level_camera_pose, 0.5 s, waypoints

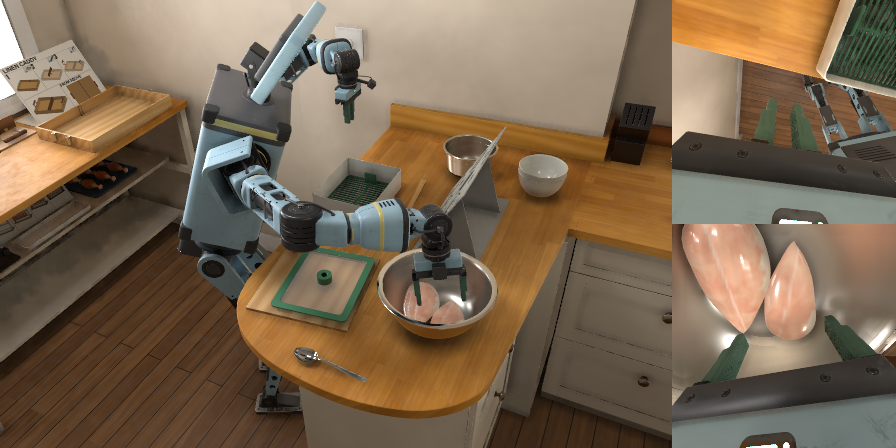R 204 1016 1061, 10 98 -20, 99 -11 -3, 98. L -5 917 1883, 0 100 0, -46 0 -89, 18. Base. Camera 1107, -3 59 81, 100 6 0
R551754515510598480599489497098 L499729721500600500454500411018 B500500500

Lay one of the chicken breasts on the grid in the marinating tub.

R554770512514596475599489513098
